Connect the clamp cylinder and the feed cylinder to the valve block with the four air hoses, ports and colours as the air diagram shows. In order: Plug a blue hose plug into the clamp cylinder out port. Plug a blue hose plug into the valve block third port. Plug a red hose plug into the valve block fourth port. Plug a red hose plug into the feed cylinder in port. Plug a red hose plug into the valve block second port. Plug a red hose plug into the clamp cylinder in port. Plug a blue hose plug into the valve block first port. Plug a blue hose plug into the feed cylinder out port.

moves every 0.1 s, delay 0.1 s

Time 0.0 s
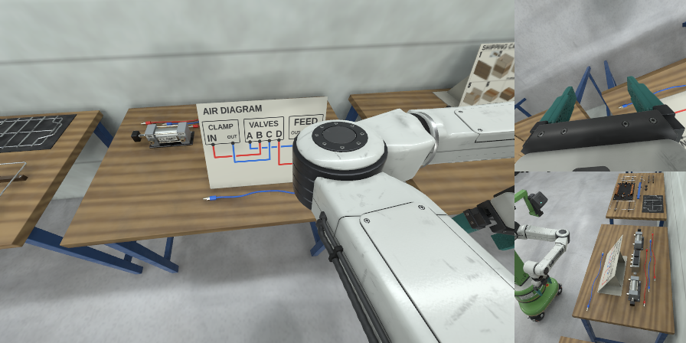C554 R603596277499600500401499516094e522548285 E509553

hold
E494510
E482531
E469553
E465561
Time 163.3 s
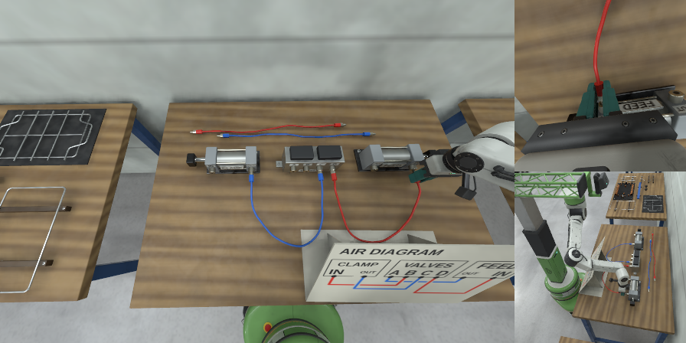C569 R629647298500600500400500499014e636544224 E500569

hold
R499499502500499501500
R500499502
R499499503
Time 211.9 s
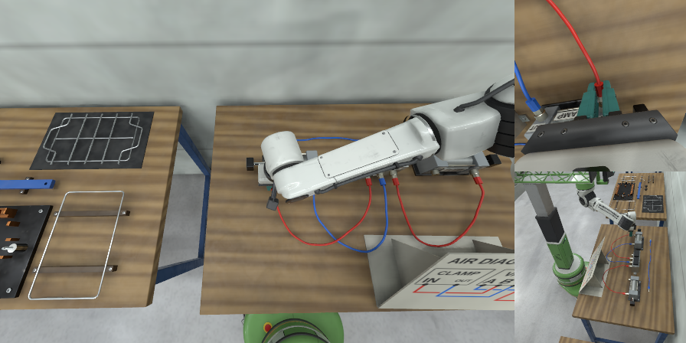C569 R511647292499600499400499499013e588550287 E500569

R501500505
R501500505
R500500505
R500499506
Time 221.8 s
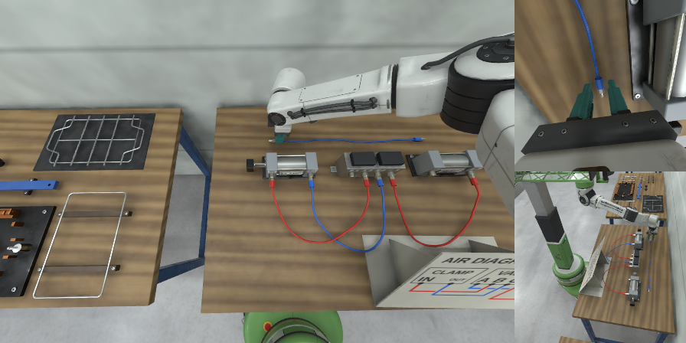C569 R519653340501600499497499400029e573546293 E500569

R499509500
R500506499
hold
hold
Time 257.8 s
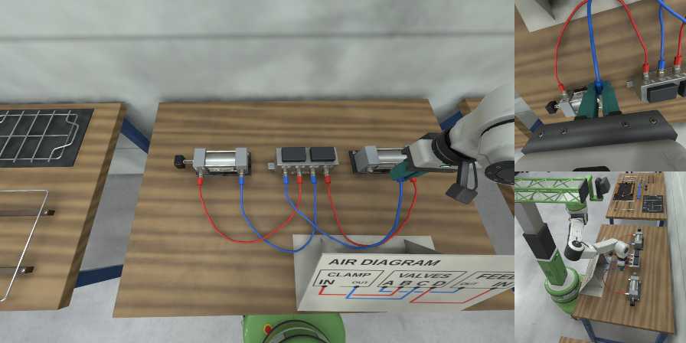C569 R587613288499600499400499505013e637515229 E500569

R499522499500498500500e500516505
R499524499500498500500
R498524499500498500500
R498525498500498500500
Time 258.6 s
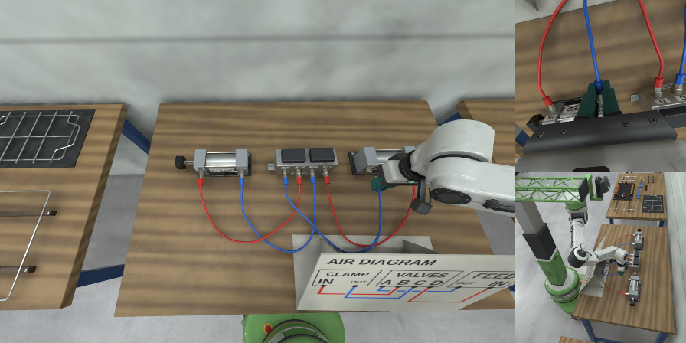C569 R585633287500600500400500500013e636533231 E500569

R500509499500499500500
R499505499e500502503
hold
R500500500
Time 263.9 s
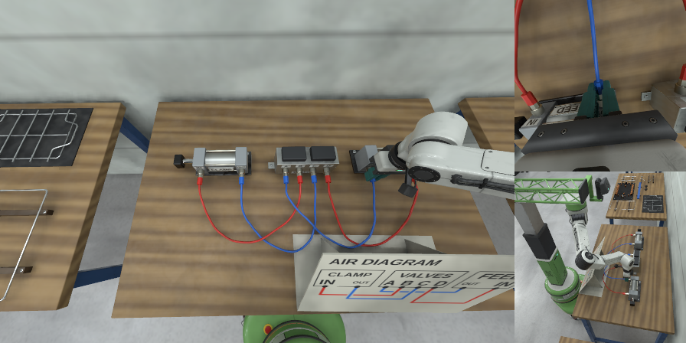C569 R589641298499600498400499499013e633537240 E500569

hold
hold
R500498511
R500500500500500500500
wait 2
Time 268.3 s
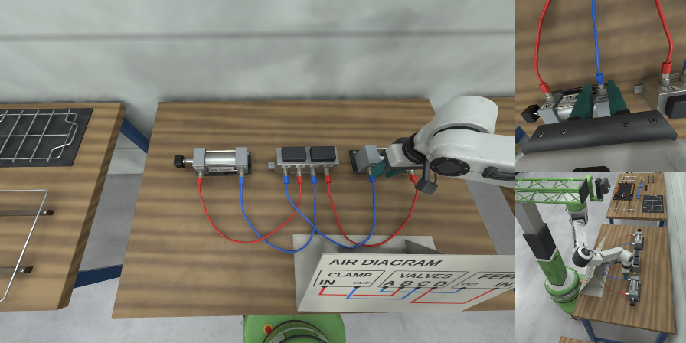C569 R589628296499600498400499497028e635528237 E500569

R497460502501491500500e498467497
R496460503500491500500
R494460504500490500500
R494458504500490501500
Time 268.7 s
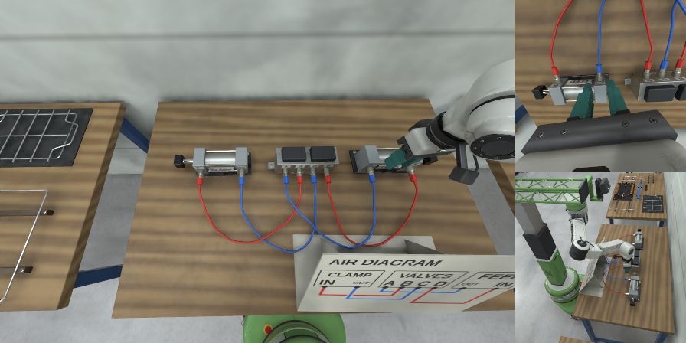C569 R587610297500600499401500485028e634513236 E500569

R494463502498488501500e493471500
R495468500496486501503
R495471500494485501500
R495472501494485502507e496490505
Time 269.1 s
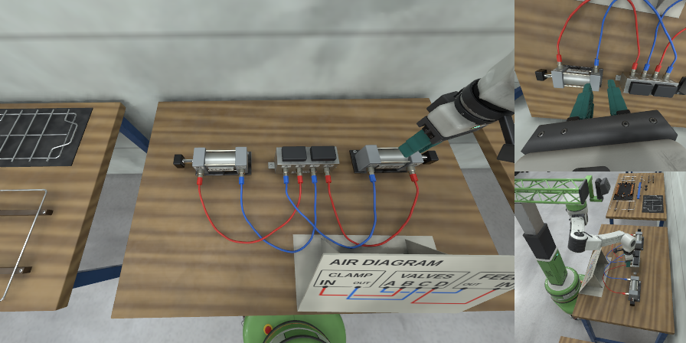C569 R585594298499600497405498468028e632500236 E500569

R494474501494485502500
R495476501494485502512
R495478501493485502500e497502508
R495480501494485501503e500510508
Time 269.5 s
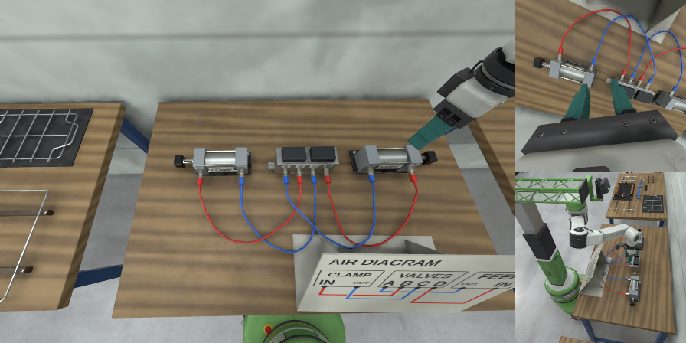C569 R583584298498599488415492448040e630497238 E500569

R496485500495487501500
R497489501496490501500
R498493501497493501500
R498496500498496500500
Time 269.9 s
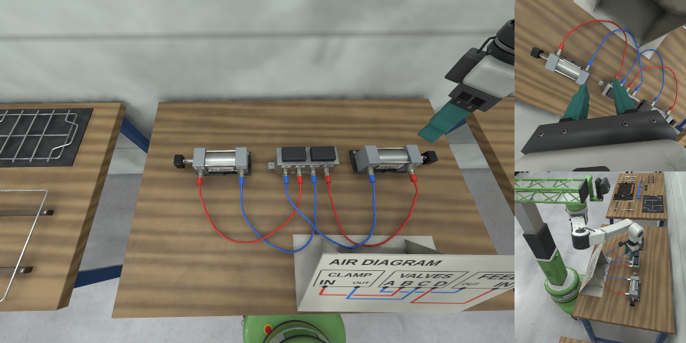C569 R581577298499598480426486434043e629499241 E500569

hold
R499499500499500500504
R500500500500500500500
hold
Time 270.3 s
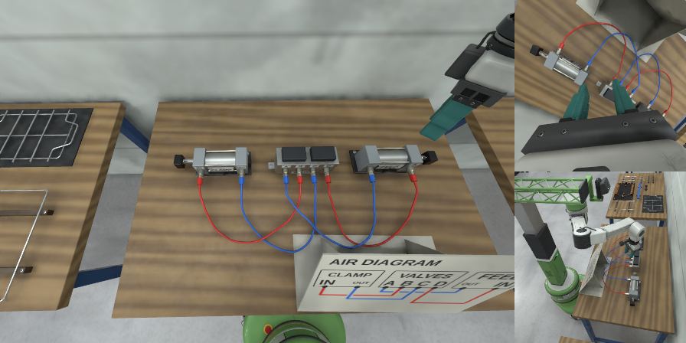C569 R581576298500598478429485432043e629499242 E500569

hold
R500500500500500500497
hold
hold
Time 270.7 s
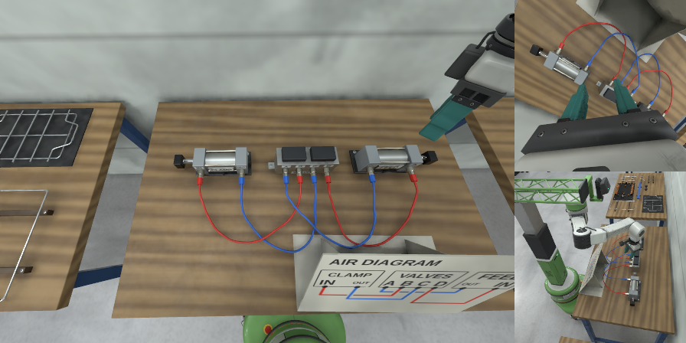C569 R581576298500598478429485431047e629499242 E500569

B496501500
B486504500
B473509500
B460513500
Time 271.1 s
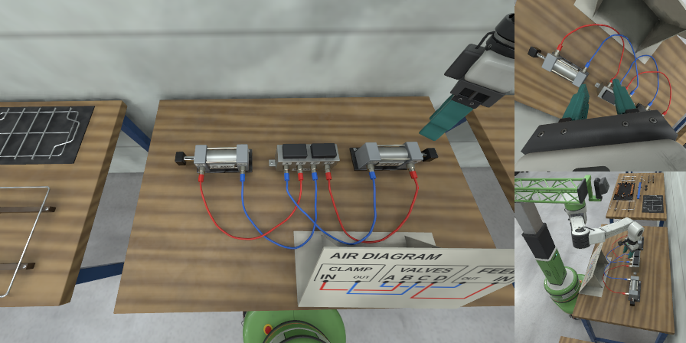C569 R581576298500598478429485432044e629499244 E500569

B452515500
B448516500
B449516500
B454514501
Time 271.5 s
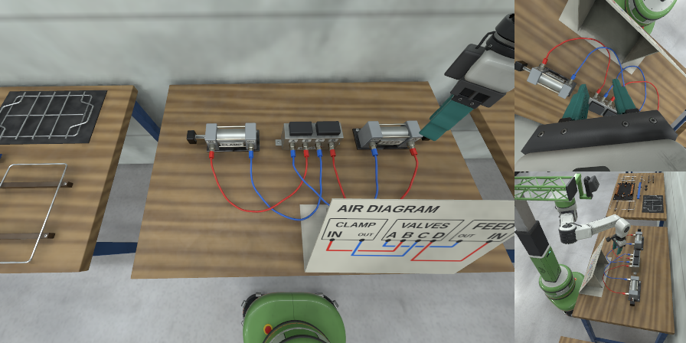C569 R581576298500598478429485432044e630499245 E500569

B462511501
B475508500
hold
hold
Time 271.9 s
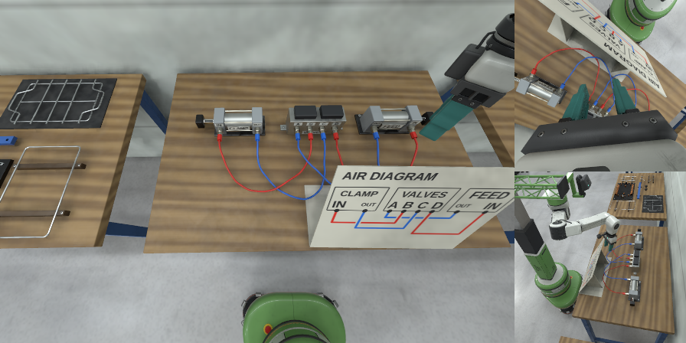C569 R581576299500598479429485431044e629499243 E500569

hold
hold
hold
hold
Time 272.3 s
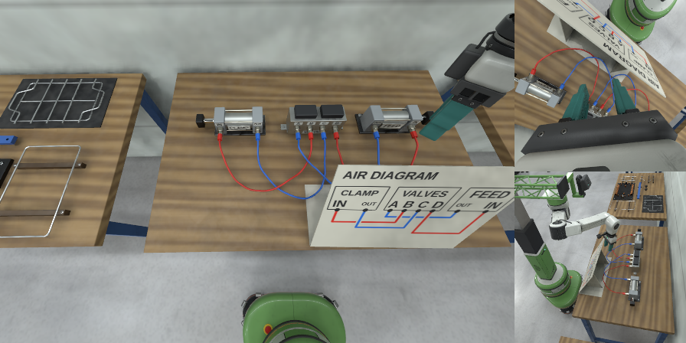C569 R581576298500598478429485431044e629499242 E500569

hold
R501500499500499500500
R502500499499498501500
R504500497498496502500
R505500496497494503500
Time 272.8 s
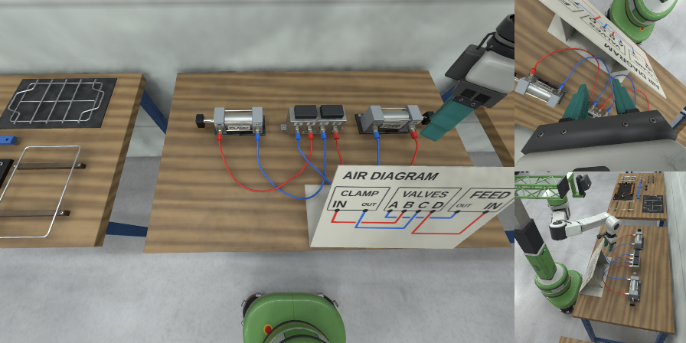C569 R581576298500598478430484431044e629499242 E500569

R507500494496491504500
R509500493496489504500
R510500492495487505500
R511500491495486505500
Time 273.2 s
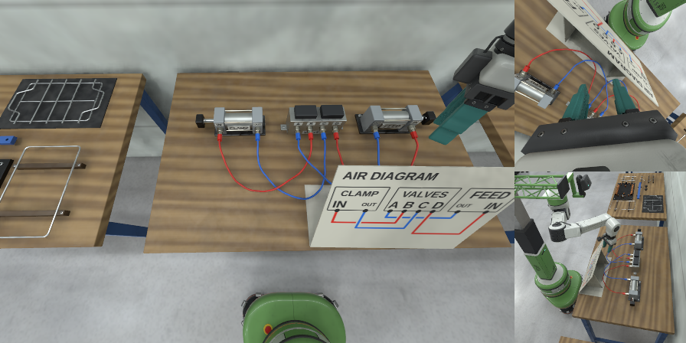C569 R584576296498596473440477424044e630501240 E500569

R510500491494486506500
R509500491494486506500e502504499
R507500492494486505500
R506500492494486505500
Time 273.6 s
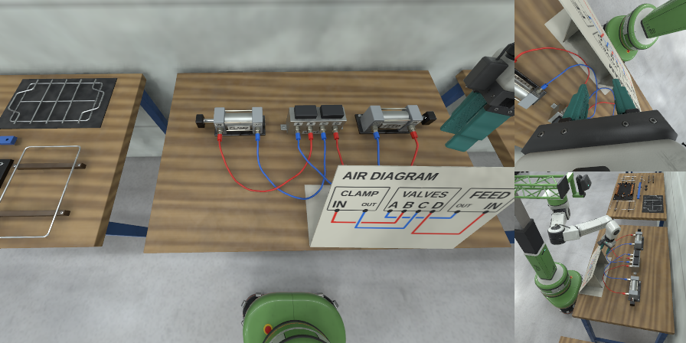C569 R588576292496593464459466415044e632505239 E500569

R505501492494486506500
R504501492495486506500
R502502493495487505500
R500504494495488504500e496498506
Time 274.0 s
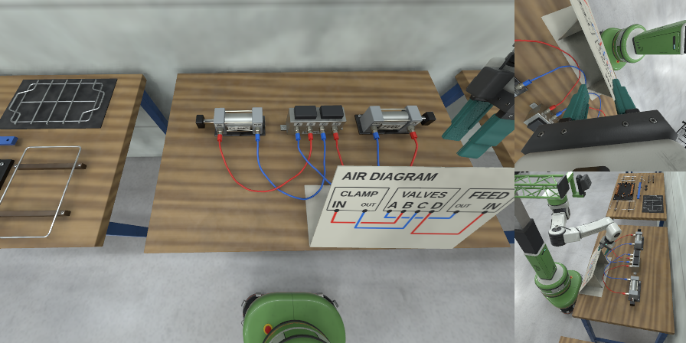C569 R590577289496590456480457412044e632508240 E500569

R499506495496490504500e495493507
R500507496497493503500e496494505
R501505497498495502500
R500504498498497501500
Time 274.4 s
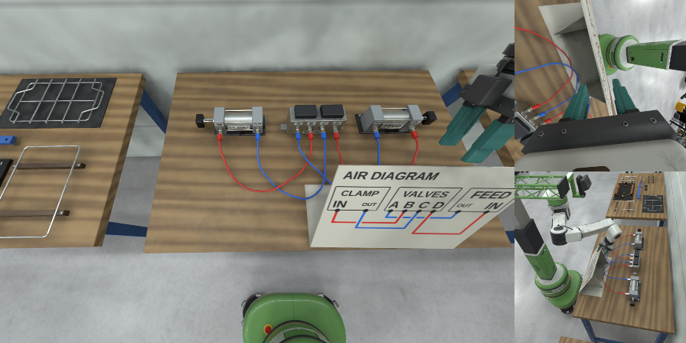C569 R591578287498587451495451413044e631506242 E500569

R500501499
hold
hold
hold
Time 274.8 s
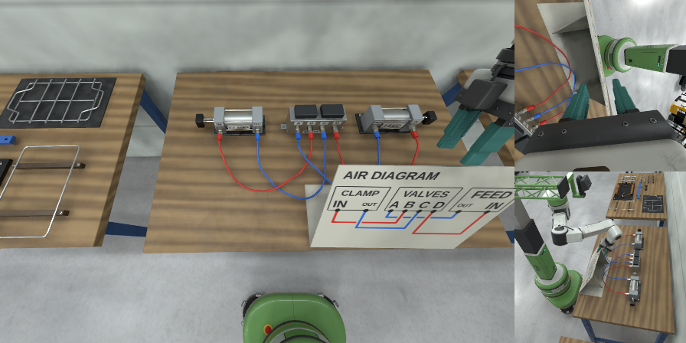C569 R591579286499586449498449414044e631506243 E500569

hold
hold
R499500499
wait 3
R500501499
R500504498500499500496
R500508495
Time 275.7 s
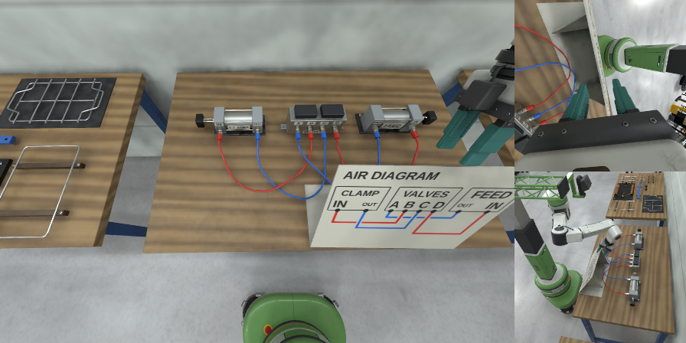C569 R590579286499586449498449414044e631506242 E500569

R499512493500500500491
R500517490
R500520488501500500486e505509493
R500521487
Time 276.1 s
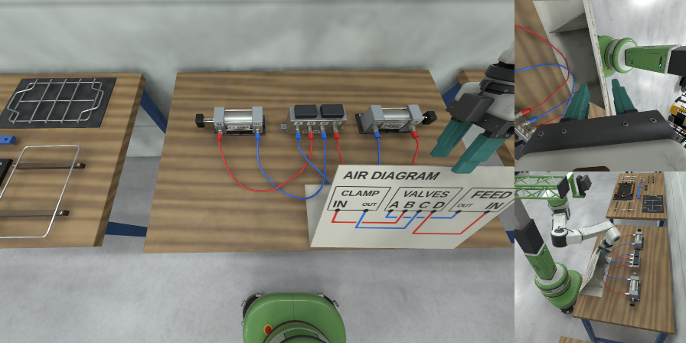C569 R590585283499586449499449414037e632509241 E500569

R500520487500500500496
R500518489
R500513491
R500508493
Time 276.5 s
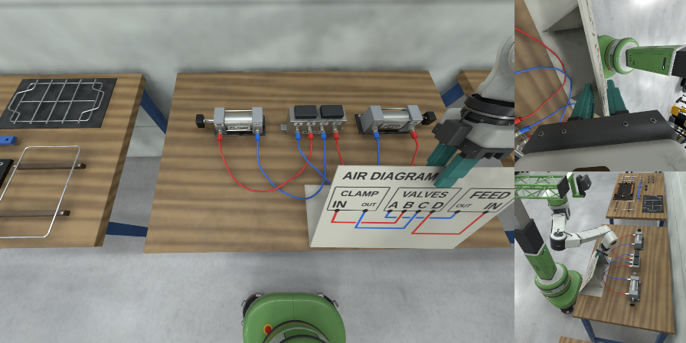C569 R590594278499586449499449414026e634515238 E500569

R500505496
R500503498
hold
hold
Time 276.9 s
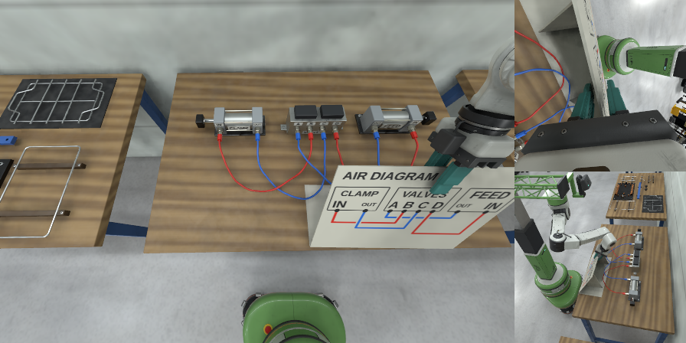C569 R590596276499586449499449414026e634516237 E500569

hold
R499499500500500500473
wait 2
R500500499
hold
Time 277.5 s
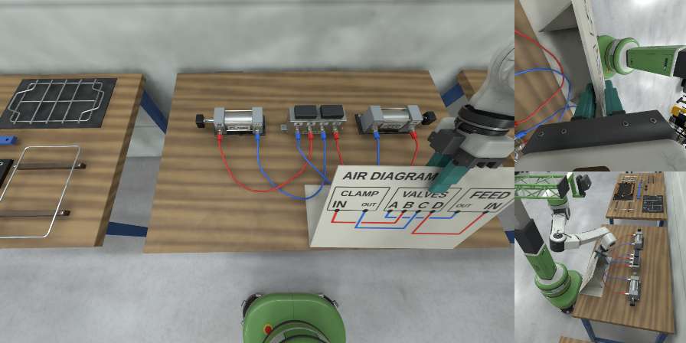C569 R590596276499586449499449414016e634516237 E500569

hold
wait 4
R500499501
R500499502
R499498504
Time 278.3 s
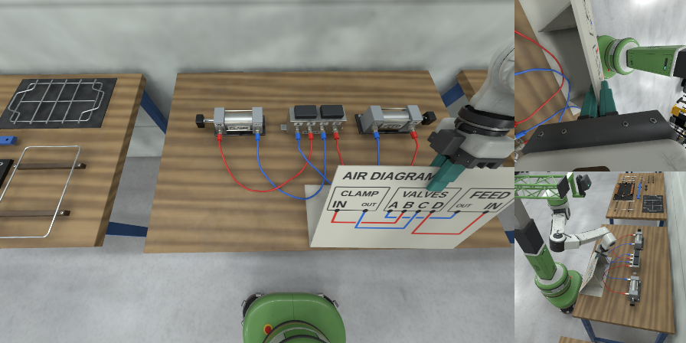C569 R590596276499586449499449414007e634516237 E500569

R499498505
R499498505
R499498505
R499498506
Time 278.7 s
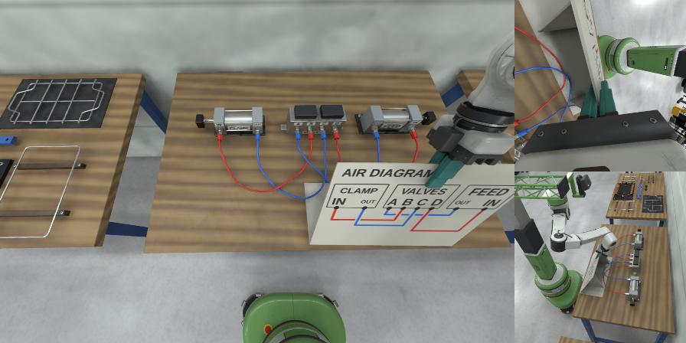C569 R590596278499586450499450414007e634517239 E500569

R499499506
R499499506
R498499506e497497506
R499499506
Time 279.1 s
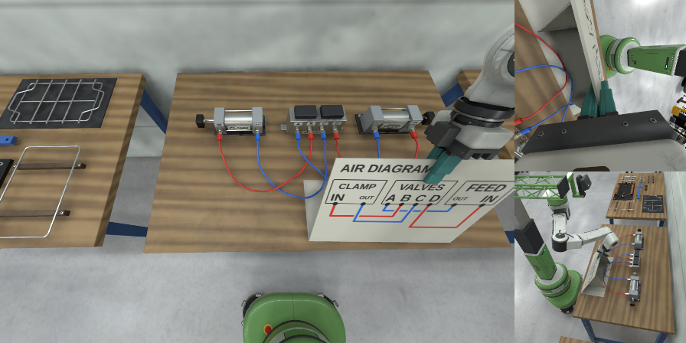C569 R590596280499586450499450414007e633517241 E500569

R500499506
R500499506500499500500
R499499506
R499499506
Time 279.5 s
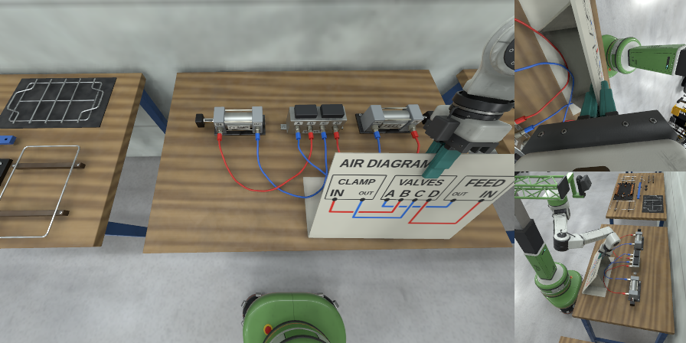C569 R589595283499586450499450414007e632516243 E500569

R499499506
R499499506
R498499506
R498499506
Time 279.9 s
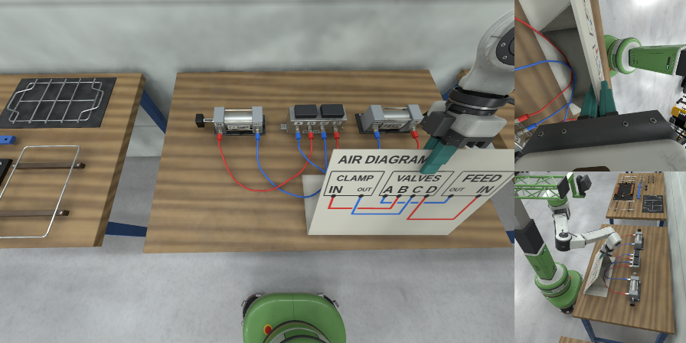C569 R589596285500586449499449414007e631516245 E500569

R499499506
R499499506
R499498506
R499498506
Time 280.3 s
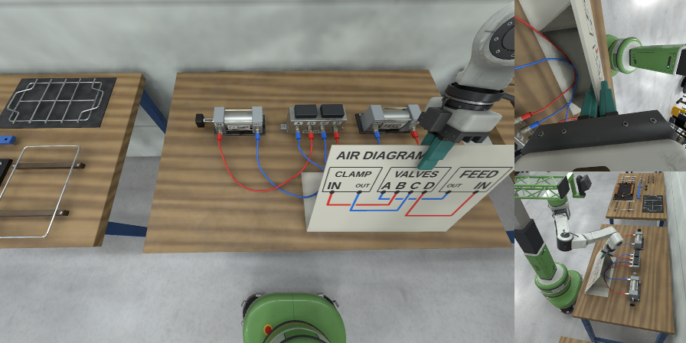C569 R588596288500586449500449414007e630517247 E500569

R499499506
R499499506
R499499506
R499499504
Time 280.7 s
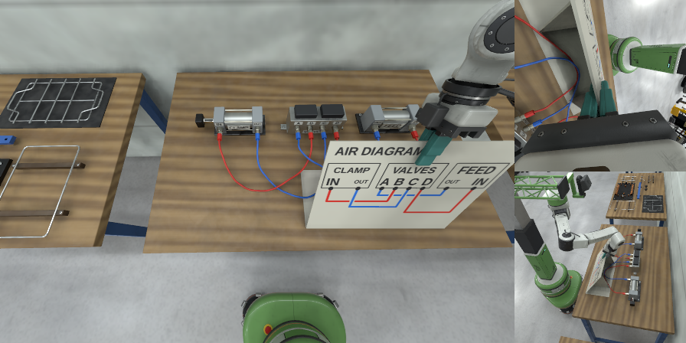C569 R588596290500586449500449414007e629518249 E500569

R499499503
hold
hold
hold
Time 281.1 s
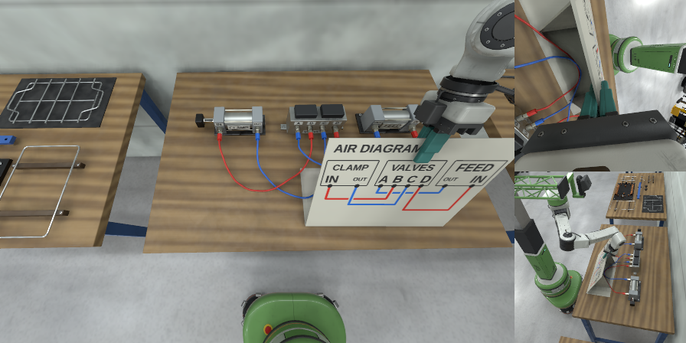C569 R588596291500586449499449414007e629518250 E500569

hold
hold
R500498500
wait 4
R500498501
R500498502
R499498504
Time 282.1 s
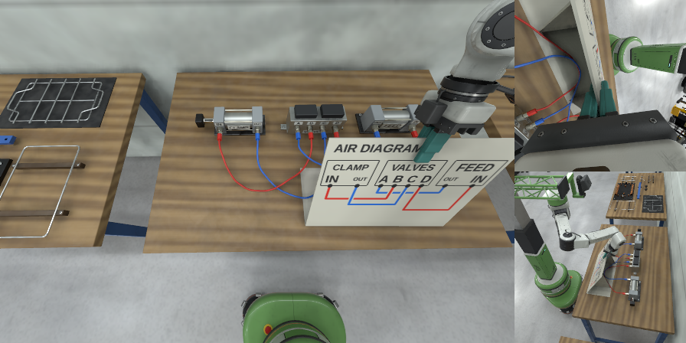C569 R588595292500586449499449414007e629518250 E500569

R499499504
R499499505
R499499506
R499499506
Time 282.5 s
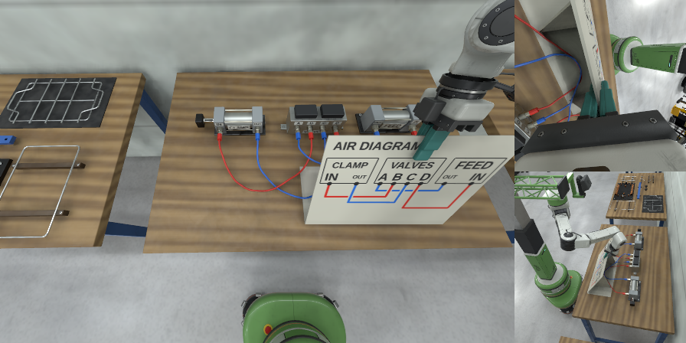C569 R588595293500586449499449414007e628518251 E500569

R499499505e497497505
R499499505
R499499506
R499499506
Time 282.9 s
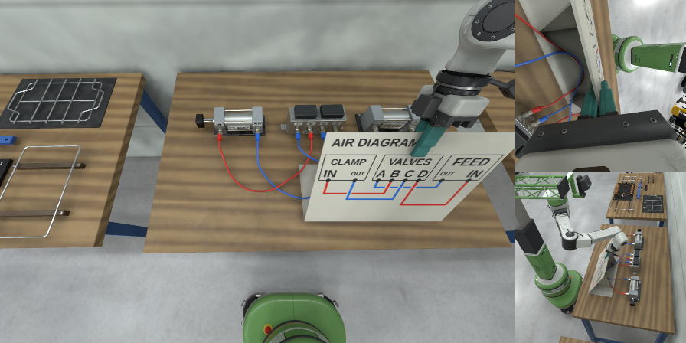C569 R587596295500586449499449414007e627518253 E500569

R499499506
R499499506
R499499506
R499498506
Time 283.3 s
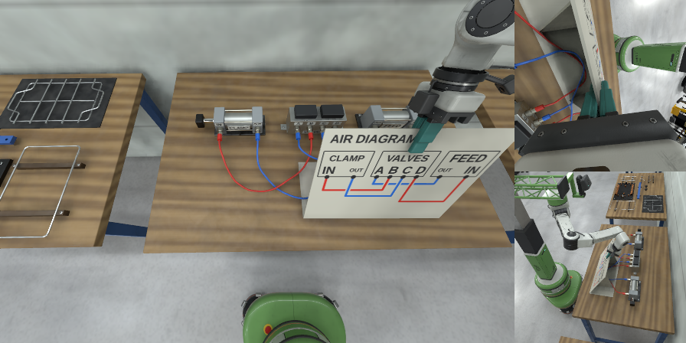C569 R587596298500586449499449414007e626519255 E500569

R499498506
R499499506
R499499505
R499499505
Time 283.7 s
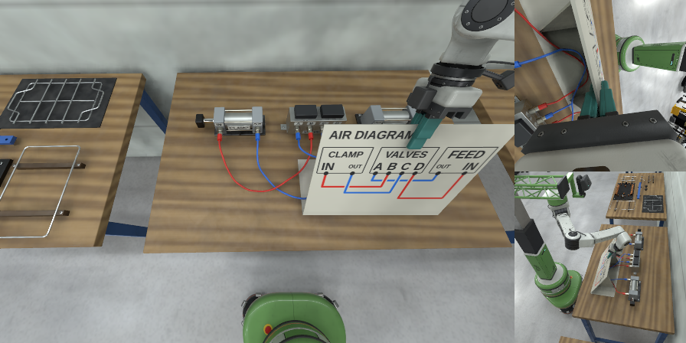C569 R586596300500586449499449414007e625519257 E500569

R499498506
R499499506
R499499506501499500500
R499499505
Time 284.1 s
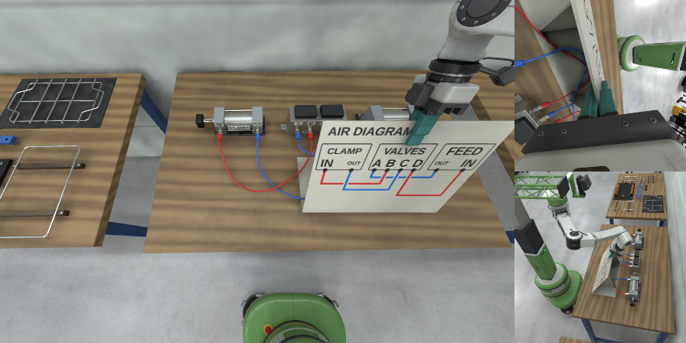C569 R586596302500586449499449414007e624520259 E500569

R499499505
R500499504
hold
hold
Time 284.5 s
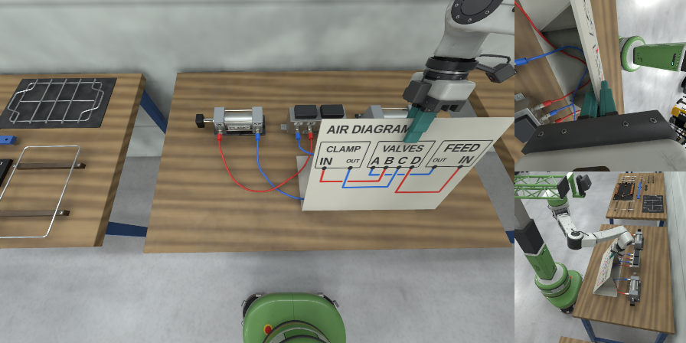C569 R586596304500586449500449414007e623520260 E500569

hold
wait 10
R500499501500501500533
hold
R500499501501500500500
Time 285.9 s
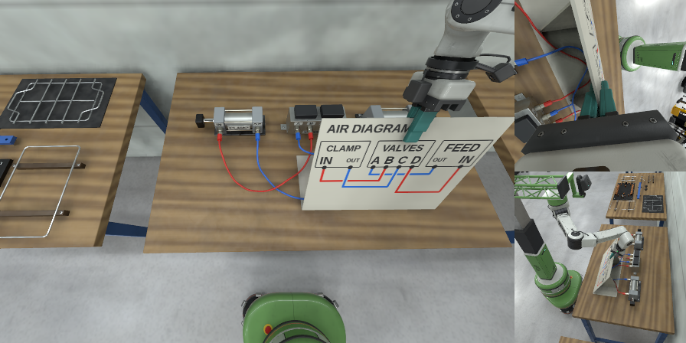C569 R586596304500586449500449414007e623520260 E500569

hold
hold
hold
hold
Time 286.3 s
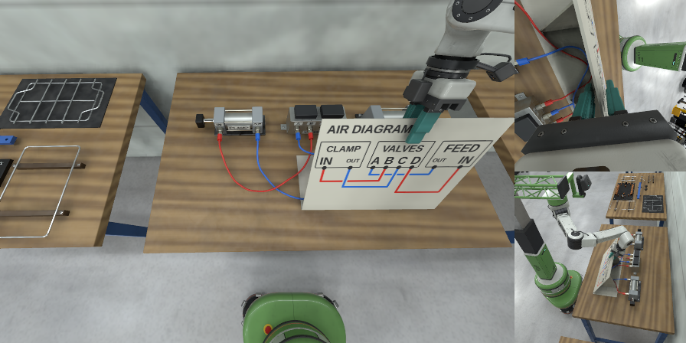C569 R586596305500586450500450414028e623520260 E500569

hold
hold
hold
hold
hold
hold
hold
R500500499
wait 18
R500498502
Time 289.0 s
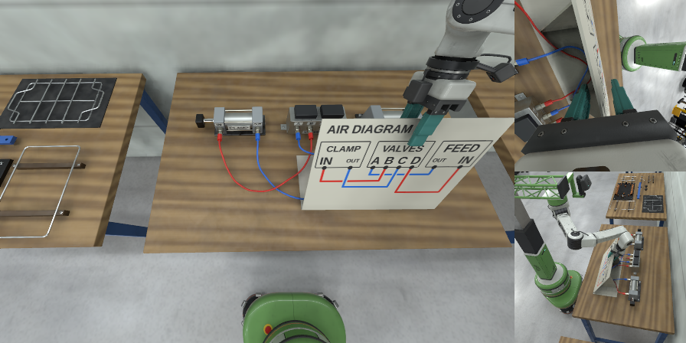C569 R586596304500586450500450414040e623520260 E500569

R500495505
R499491509
R499486512e493491508
R500480516
